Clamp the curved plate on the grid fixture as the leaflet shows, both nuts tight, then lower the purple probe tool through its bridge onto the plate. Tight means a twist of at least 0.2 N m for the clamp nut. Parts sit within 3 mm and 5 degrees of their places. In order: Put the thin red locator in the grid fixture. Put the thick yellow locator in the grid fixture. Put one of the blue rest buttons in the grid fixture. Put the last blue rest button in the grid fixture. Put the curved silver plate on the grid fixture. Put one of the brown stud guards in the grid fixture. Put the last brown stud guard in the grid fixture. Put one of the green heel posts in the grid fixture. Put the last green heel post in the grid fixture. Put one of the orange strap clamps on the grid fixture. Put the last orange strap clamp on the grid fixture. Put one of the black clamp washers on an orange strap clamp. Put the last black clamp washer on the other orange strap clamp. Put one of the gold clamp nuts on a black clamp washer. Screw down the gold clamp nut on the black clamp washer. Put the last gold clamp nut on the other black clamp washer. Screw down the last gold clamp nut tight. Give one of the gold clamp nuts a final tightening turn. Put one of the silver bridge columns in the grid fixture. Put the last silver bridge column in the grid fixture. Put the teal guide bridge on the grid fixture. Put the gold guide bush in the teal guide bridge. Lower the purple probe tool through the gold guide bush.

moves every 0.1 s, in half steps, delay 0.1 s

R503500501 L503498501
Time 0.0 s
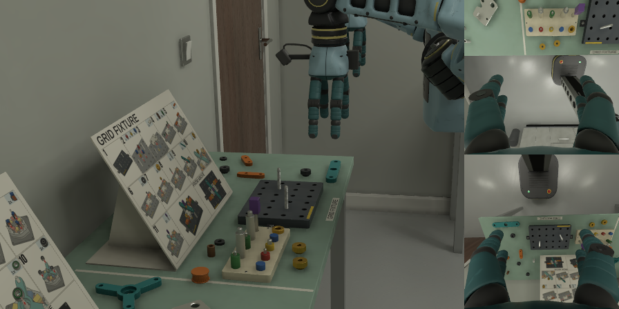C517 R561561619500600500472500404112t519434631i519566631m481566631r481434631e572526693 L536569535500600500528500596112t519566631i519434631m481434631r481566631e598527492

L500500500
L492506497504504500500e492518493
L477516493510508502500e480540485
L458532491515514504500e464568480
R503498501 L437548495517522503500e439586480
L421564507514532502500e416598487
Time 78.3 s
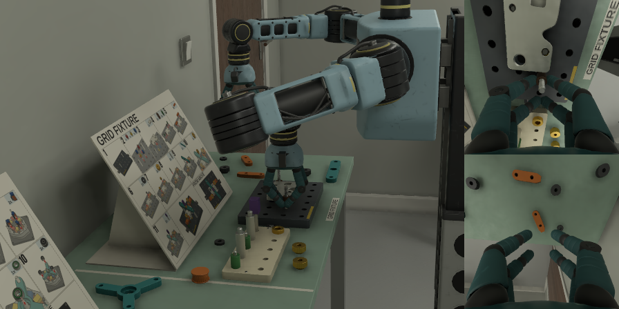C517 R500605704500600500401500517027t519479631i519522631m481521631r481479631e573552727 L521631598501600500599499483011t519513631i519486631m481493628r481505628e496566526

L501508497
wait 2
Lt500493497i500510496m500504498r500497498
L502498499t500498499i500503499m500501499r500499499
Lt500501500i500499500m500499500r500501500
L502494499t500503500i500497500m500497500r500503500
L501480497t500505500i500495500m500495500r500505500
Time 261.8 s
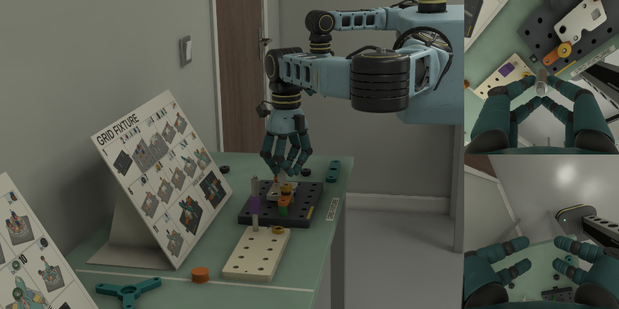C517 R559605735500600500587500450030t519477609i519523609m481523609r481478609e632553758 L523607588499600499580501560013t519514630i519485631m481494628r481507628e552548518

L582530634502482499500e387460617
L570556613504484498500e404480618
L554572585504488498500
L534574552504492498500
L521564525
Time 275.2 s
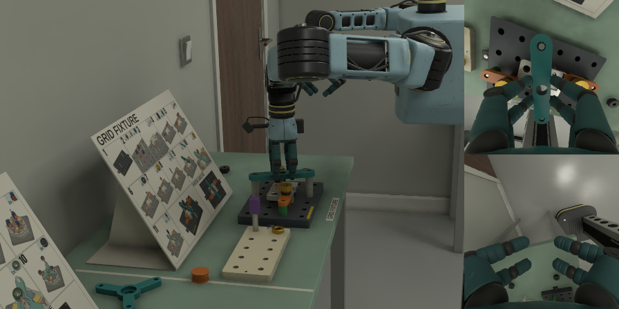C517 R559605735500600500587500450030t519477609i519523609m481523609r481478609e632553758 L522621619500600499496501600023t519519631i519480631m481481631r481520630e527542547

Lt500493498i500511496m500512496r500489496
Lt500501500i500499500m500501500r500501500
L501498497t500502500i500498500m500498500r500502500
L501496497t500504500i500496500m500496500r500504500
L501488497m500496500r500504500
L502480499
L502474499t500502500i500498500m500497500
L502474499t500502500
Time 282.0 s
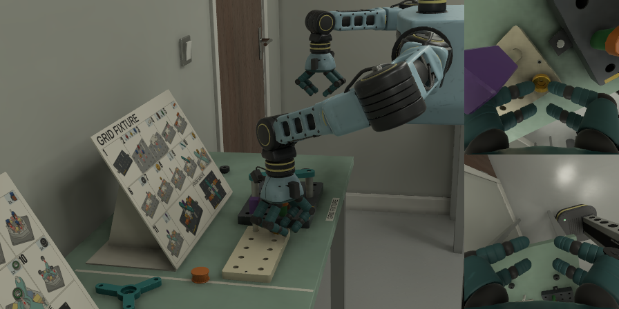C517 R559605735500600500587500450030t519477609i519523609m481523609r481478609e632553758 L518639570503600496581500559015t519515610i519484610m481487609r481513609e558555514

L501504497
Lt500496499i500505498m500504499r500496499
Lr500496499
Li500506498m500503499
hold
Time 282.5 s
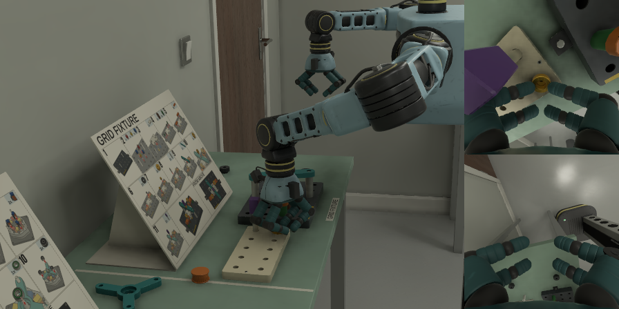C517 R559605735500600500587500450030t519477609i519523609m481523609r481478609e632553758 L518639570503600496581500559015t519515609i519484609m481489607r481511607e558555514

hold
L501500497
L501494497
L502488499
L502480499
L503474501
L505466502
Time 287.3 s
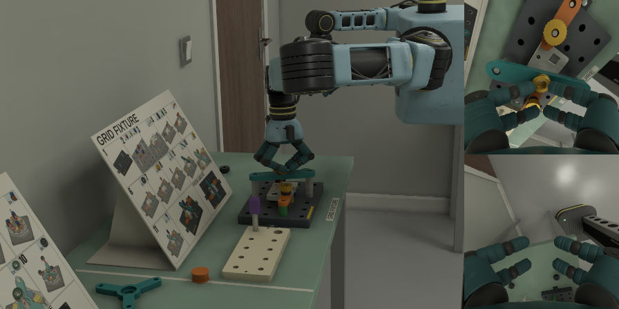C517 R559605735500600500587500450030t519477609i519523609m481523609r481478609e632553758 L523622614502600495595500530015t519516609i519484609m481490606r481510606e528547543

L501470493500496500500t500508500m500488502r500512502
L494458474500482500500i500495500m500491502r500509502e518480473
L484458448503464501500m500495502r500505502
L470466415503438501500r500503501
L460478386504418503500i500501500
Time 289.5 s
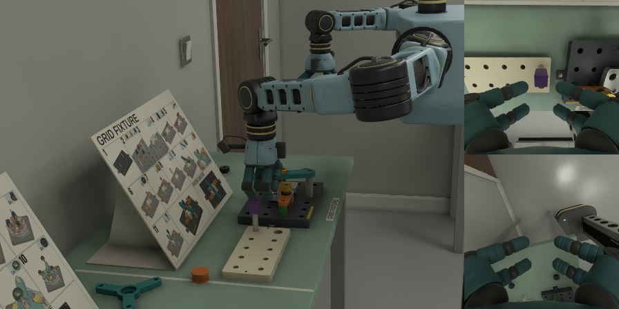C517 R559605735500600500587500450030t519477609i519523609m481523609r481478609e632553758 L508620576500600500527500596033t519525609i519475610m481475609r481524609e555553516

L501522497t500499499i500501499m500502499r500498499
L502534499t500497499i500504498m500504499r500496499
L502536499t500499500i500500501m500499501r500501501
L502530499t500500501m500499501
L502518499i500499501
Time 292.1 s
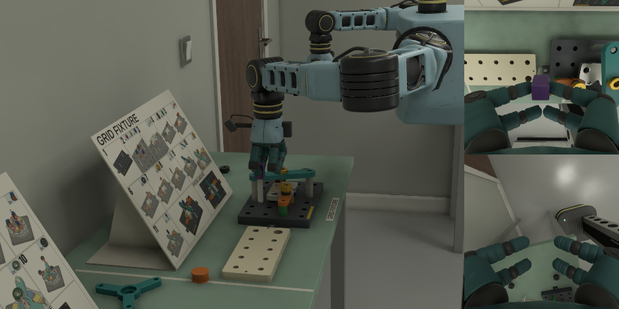C517 R559605735500600500587500450030t519477609i519523609m481523609r481478609e632553758 L513610587499600500527500596015t519514609i519483609m481493606r481510606e551549519

L560442633501500497500e416446587
L559458627
L552470613
L539488586
L527504556
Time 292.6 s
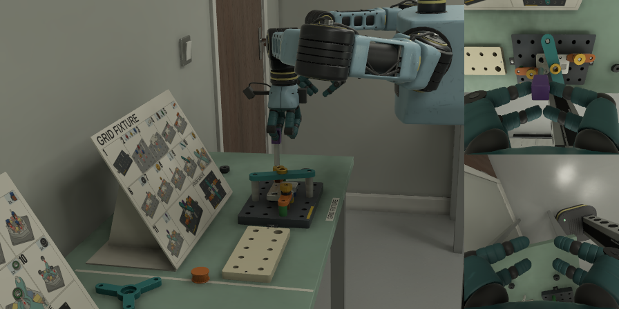C517 R559605735500600500587500450030t519477609i519523609m481523609r481478609e632553758 L523601612499600499527501596015t519514609i519483609m481493606r481510606e535539535

L516512528
L508516512
L504514503
L502510499
hold
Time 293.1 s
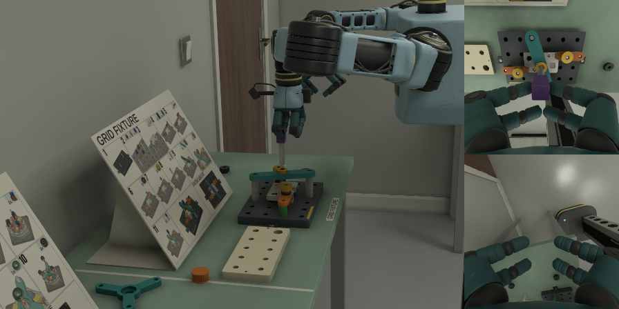C517 R559605735500600500587500450030t519477609i519523609m481523609r481478609e632553758 L526603618500600500527500596015t519514609i519483609m481493606r481510606e531539542

hold
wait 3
L502502499
L502506499
L504512498
L504516498
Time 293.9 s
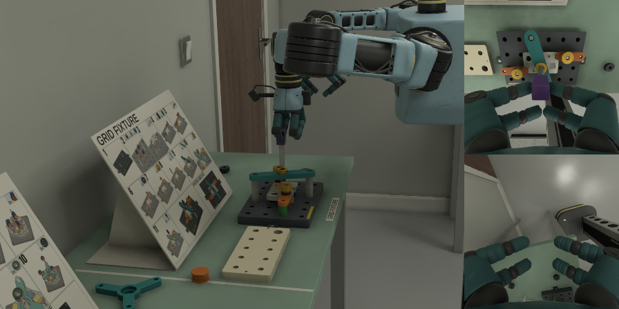C517 R559605735500600500587500450030t519477609i519523609m481523609r481478609e632553758 L526604618500600500527500596015t519514609i519483609m481493606r481510606e530539542

L504516498
L502512499
hold
hold
L501500497
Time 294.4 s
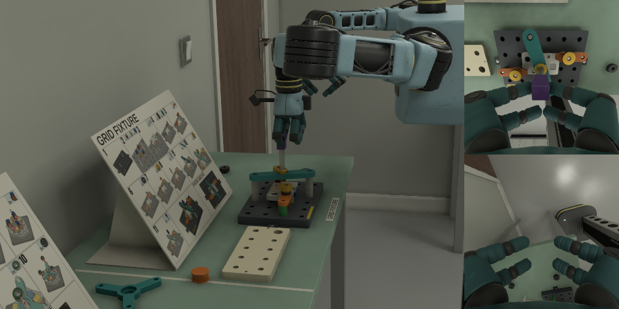C517 R559605735500600500587500450030t519477609i519523609m481523609r481478609e632553758 L526607618500600500527500596015t519514609i519483609m481493606r481510606e530540542

hold
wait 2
L502516499
L502534499
L502546499
L502548499
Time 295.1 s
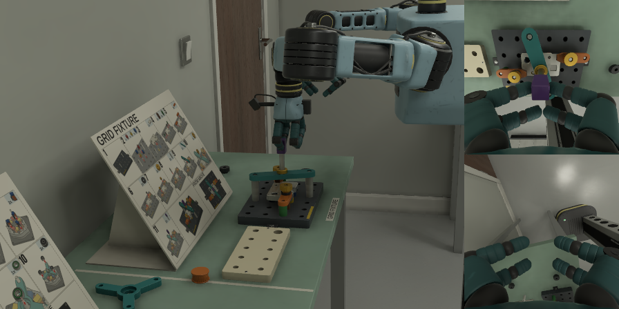C517 R559605735500600500587500450030t519477609i519523609m481523609r481478609e632553758 L526610618500600500527500596015t519514609i519483609m481493606r481510606e530541542

L503542496
L503534496e496506506
L503520496e498500505
Le499500503
hold
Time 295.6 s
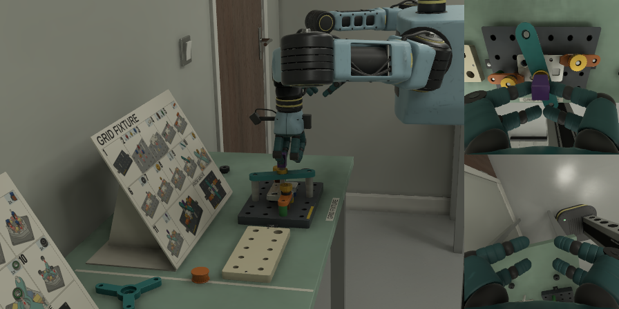C517 R559605735500600500587500450030t519477609i519523609m481523609r481478609e632554758 L526618618500600500527500596015t519514609i519483609m481493606r481510606e528544543

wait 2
Li500505498
L502498499t500499499i500502499
Lt500501500i500499500m500499500r500501500
L502494499t500503500i500497500m500497500r500503500
L502482499t500505500i500495500m500494500r500506500
L501464497t500507500i500493500m500488502r500509502
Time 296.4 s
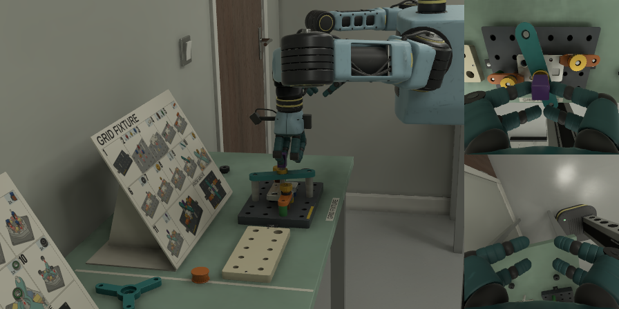C517 R559605735500600500587500450030t519477609i519523609m481523609r481478609e632553758 L526617618500600500527500596018t519516609i519481609m481492606r481511606e529544543

L498444487t500505500i500496500m500489503r500508503
L494432470i500501500
L484434430i500502500m500496502r500503502
L476448390m500498501r500502501
L469472362
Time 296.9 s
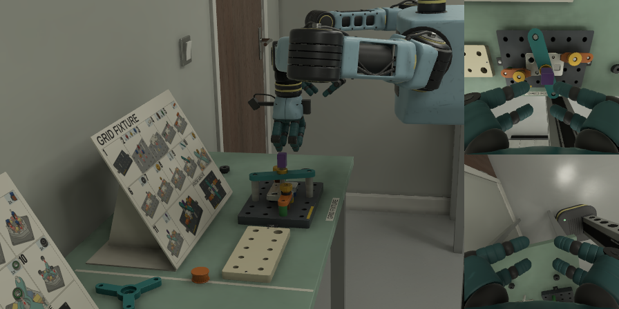C517 R559605736500600499587500450030t519477609i519523609m481523609r481478609e633553758 L525607614500600500527500596028t519522609i519478609m481480608r481520608e533541538

L467492354m500499500
L473506375
L482510407
L490508447
L496504473
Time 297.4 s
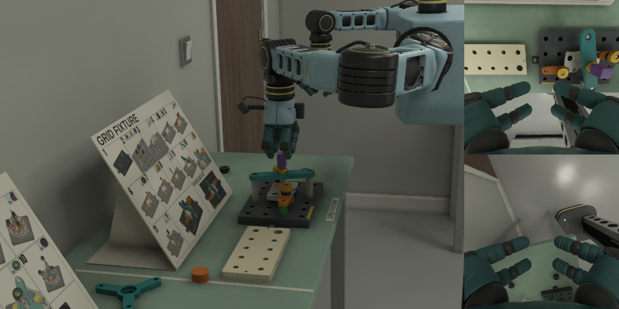C517 R559605735500600500587500450030t519477609i519523609m481523609r481478609e632553758 L519604588500600502527499596028t519522609i519478609m481479609r481521609e551548518

hold
hold
hold
hold
hold
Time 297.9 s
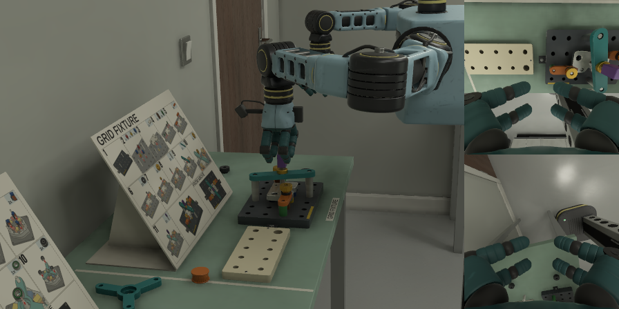C517 R559605735500600500587500450030t519477609i519523609m481523609r481478609e632553758 L518605585500600500527500596028t519522609i519478609m481479609r481521609e554549517

hold
hold
hold
hold
hold
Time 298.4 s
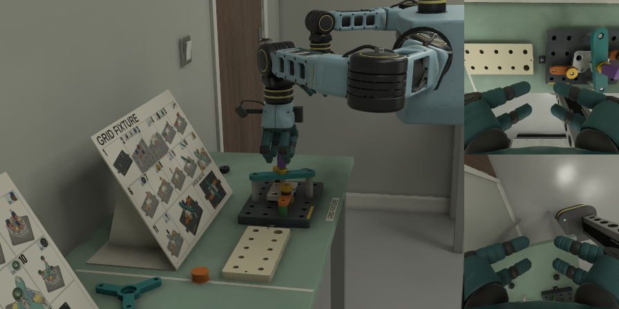C517 R559605735500600500587500450030t519477609i519523609m481523609r481478609e632553758 L518605585500600500527500596028t519522609i519478609m481479609r481521609e553549517

done
